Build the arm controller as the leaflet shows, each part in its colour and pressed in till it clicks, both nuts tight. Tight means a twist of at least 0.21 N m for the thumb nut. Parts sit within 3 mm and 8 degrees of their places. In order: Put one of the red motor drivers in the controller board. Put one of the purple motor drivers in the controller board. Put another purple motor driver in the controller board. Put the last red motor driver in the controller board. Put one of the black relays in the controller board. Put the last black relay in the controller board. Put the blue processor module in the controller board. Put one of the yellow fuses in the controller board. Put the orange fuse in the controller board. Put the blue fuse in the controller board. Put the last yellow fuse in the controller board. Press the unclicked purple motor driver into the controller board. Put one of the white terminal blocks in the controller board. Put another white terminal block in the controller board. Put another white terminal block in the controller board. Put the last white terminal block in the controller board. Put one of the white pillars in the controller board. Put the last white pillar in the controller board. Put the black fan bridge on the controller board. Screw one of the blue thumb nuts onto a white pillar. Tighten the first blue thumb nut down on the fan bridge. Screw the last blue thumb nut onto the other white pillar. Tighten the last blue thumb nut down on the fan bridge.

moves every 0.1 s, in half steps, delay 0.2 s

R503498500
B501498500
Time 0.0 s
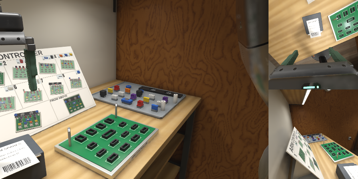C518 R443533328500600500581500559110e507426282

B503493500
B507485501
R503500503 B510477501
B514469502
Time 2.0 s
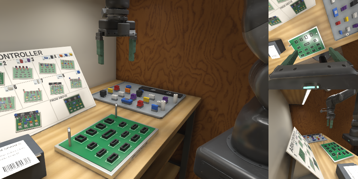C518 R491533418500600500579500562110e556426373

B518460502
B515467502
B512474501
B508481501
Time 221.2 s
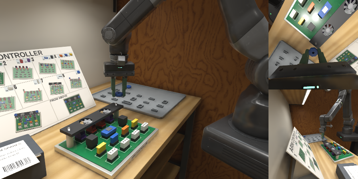C518 R488570426500600501403501474029e539440397

hold
hold
R503498500
hold
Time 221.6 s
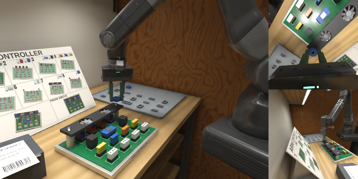C518 R487572425500600500404500474029e538441397

hold
hold
R504498501
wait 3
R501506499
R500514500
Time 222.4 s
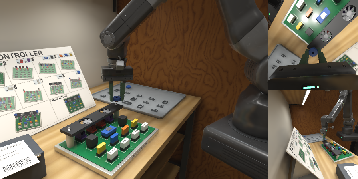C518 R488572425500600500404500474029e538441397

R500514500
R500508500
R503504500
hold
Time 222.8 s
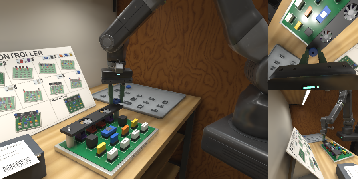C518 R487575425500600500404500474029e536442397

hold
R503500500500546500500
R503502500500592500500
R503502500500612500500
R503502500500614500500
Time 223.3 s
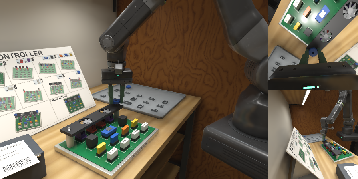C518 R487575425500600500400500495029e536442397

R503500500500614500500
R503500500500614500500
R503500500500614500500
R503500500500614500500
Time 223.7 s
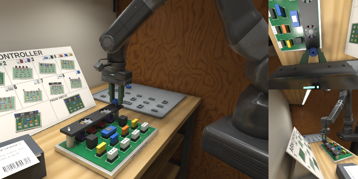C518 R487575425500600500429500571029e536442397

R503500500500614500500
R503500500500612500500
R503502500500612500500
R503502500500614500500
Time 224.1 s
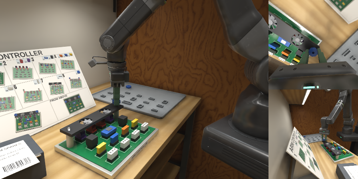C518 R487575425500600500505500600029e536442397

R503502500500614500500
R503502500500614500500
R503502500500612500500
R503502500500612500500
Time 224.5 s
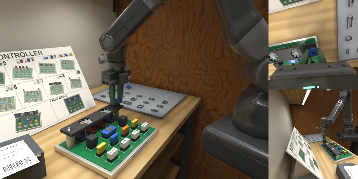C518 R487575425500600500577500563029e536442397

R503500500500614500500
R503500500500614500500
R503500500500614500500
R503500500500612500500
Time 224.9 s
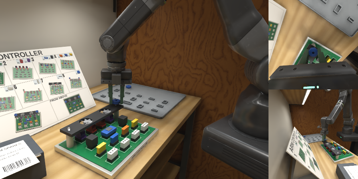C518 R487575425500600500597500475029e535442397

R503500500500612500500
R503500500500614500500
R503502500500614500500
R503502500500606500500
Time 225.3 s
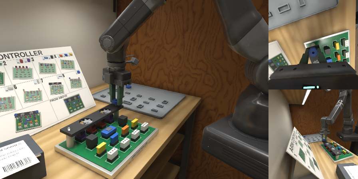C518 R487575425500600500556500417029e535442397

R503500500500566500500
R503500500500524500500
hold
hold
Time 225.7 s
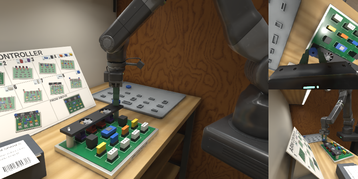C518 R487575425500600500498500400029e535442397

R503500500500500500510
hold
hold
hold
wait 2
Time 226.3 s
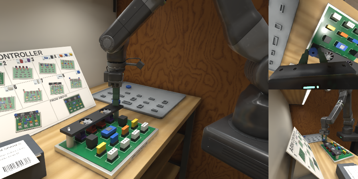C518 R487575425501600500498500400039e535442397

R501498499500492500500
R501498499500456500500
R503500500501418501500
R503500500501398501500
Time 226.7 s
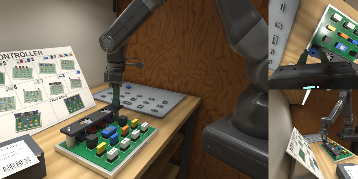C518 R487575425501600500511500401039e535443397

R503498500500394500500
R503498500500394500500
R503498500500394500500
R503498500500394500500
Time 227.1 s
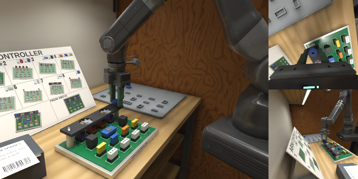C518 R487575425500600500577500436039e535442397

R501498501500394500500
R501498501500394500500
R503498500500394500500
R503498500500394500500
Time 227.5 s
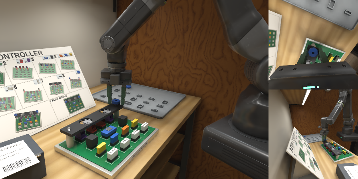C518 R487575425500600500600500509039e535442397

R503498500500394500500
R501498499500392500500
R501500499500392500500
R503500500500394500500
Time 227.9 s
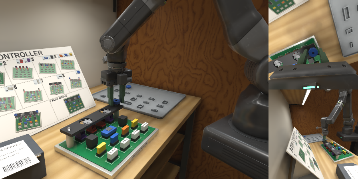C518 R487575425500600500564500577039e535442397

R503498500500394500500
R503498500500394500500
R503498500501394501500
R503498500501394501500
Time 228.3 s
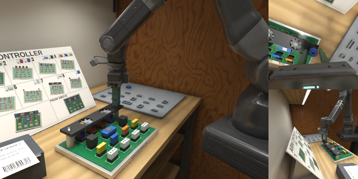C518 R487575425500600500481500598039e535442397

R503498500500394500500
R503498500500394500500
R503498500500394500500
R503498500501394501500
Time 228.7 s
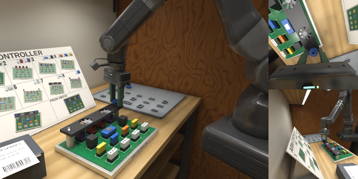C518 R487575425500600499423500564039e535442397

R501500499501394501500
R503500500500392500500
R503498500500392500500
R503498500500394500500
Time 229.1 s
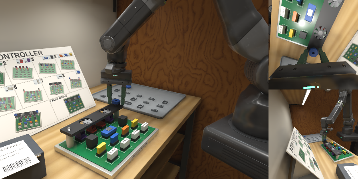C518 R487575425500600500402500481039e535443397

R503498500500402500500
R503498500500438500500
R503498500501476501500
hold
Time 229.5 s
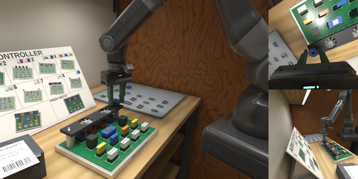C518 R487575425501600500428500431039e535443397

R501498499500500500461
hold
hold
hold
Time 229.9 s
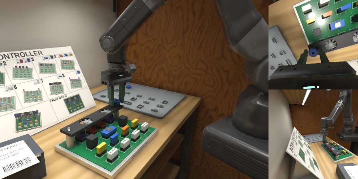C518 R487575425501600500428500430039e535442397

hold
hold
R503498500499508501500
R503500500499544501500
R503500500500584500500
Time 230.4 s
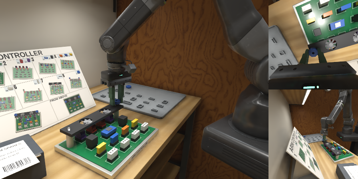C518 R487575425500600500427500432029e535442397

R503500500500602500500
R503500500500606500500
R503500500500606500500
R503500500500606500500
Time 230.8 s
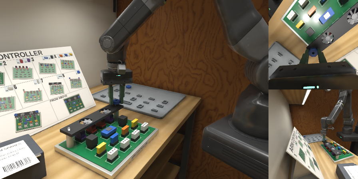C518 R487575425500600500401500484029e535442397

R503500500500606500500
R503500500500608500500
R503500500500608500500
R503500500500606500500
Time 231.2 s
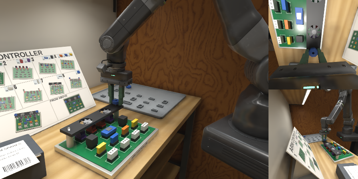C518 R487575425500600500419500558029e535443397

R503500500500606500500
R503500500500606500500
R504500498500606500500
R504500498500606500500
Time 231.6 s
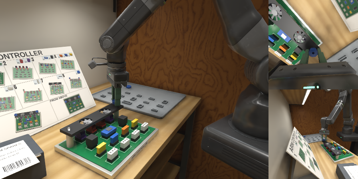C518 R487575425500600500484500599029e535443397

R504500498500606500500
R504500498500606500500
R504500498500608500500
R504500498500608500500
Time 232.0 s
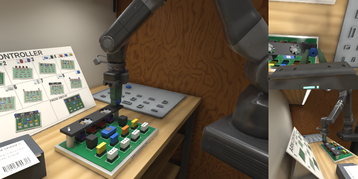C518 R487575425500600500558500582029e535443397

R504500498500606500500
R504500498500606500500
R504500498500606500500
R503500497500606500500
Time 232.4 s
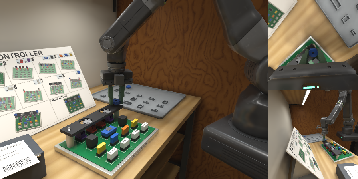C518 R487575425500600500600500507029e535443397

R503500497500606500500
R503500497500606500500
R501500499500606500500
R501500499500608500500
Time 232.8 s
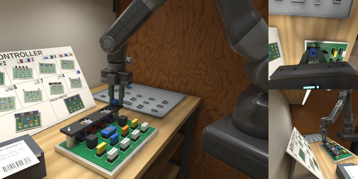C518 R487575425500600500581500442029e535443397

R501500499500608500500
R501500499500600500500
R501500499500562500500
R501500499500522500500
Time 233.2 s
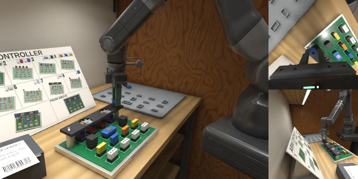C518 R487575425500600500508500400029e535443397

hold
hold
R501498499500500500510
hold
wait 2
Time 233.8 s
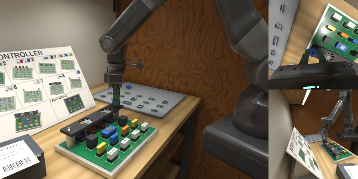C518 R487576425501600500498500400029e535443397

hold
hold
R503500500499476501500
R503500500499436501500
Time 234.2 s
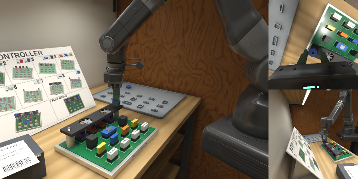C518 R487575425501600500498500400039e535443397

R503498500500406500500
R503498500500394500500
R503498500500392500500
R501498501501394501500
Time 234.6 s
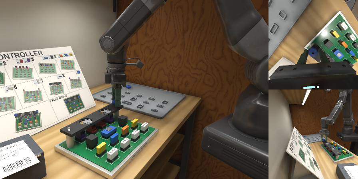C518 R487576425500600500547500411039e535443397

R503498500501394501500
R503498500500394500500
R503498500500394500500
R503498500500394500500
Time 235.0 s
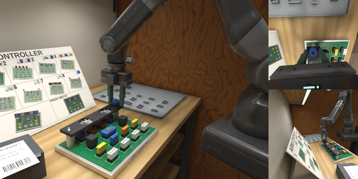C518 R487576425500600500596500471039e535442397

R503498500500394500500
R503498500500394500500
R503500500500394500500
R503500500500394500500
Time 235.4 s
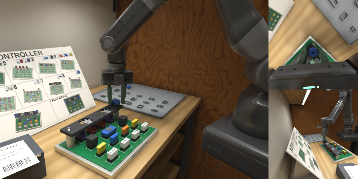C518 R487575425500600500589500547039e535442397

R501498501500394500500
R501498501500392500500
R501498499500392500500
R501498499501394501500
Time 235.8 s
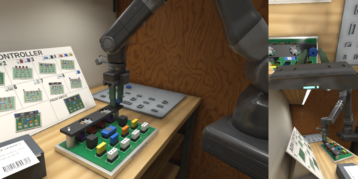C518 R487576425500600500530500595039e535443397

R503498500501394501500
R503498500500394500500
R503498500500394500500
R503500500500394500500
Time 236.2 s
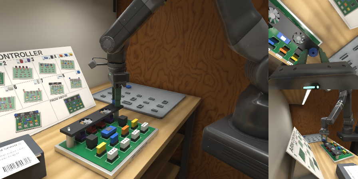C518 R487576425500600500453500588039e535443397

R503500500501394501500
R503498500501394501500
R503498500500394500500
R503498500500394500500
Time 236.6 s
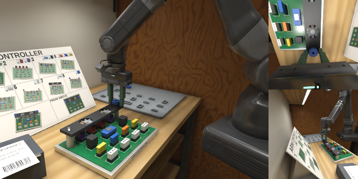C518 R487576425500600500402500520039e535443397

R503498500500394500500
R503498500500392500500
R501498499501416501500
R503498500501460501500
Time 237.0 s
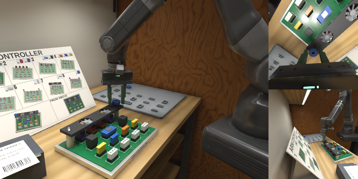C518 R487576425501600500417500445039e535443397

R503498500500490500500
hold
R503500500500500500461
hold
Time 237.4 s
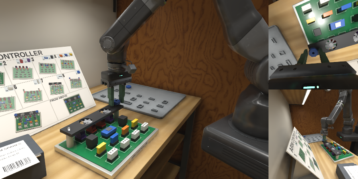C518 R487576425500600500428500430039e535443397

R503498500
hold
hold
hold
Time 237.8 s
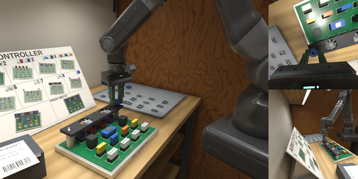C518 R487576425500600500428500430029e535443397

R503498500499524501500
R503498500499566501500
R503498500500596500500
R503498500500604500500
R503498500499606501500
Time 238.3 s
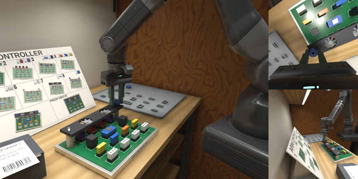C518 R487576425500600500410500456029e535443397

R503498500500606500500
R503498500500606500500
R503498500500606500500
R503498500500606500500
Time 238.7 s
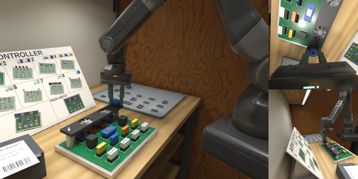C518 R487576425500600500405501532029e535443397

R503498500501606501500
R503498500500608500500
R503498500500608500500
R503498500501606501500
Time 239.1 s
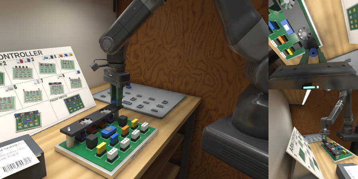C518 R487576425500600500465500594029e535443397

R504498498500606500500
R504498498500606500500
R504498498500606500500
R504498498500606500500
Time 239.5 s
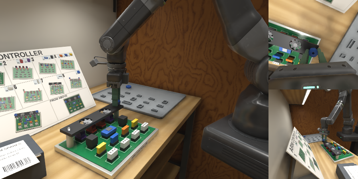C518 R487576425500600500532500595029e535443397

R504498498500606500500
R504498498500608500500
R504498498500608500500
R504498498500606500500
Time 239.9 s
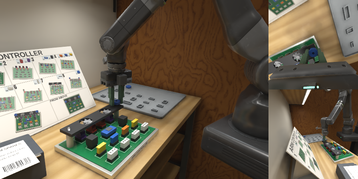C518 R487576425500600500593500536029e535443397

R503498497500606500500
R503498497500606500500
R503498497500606500500
R501498499500606500500
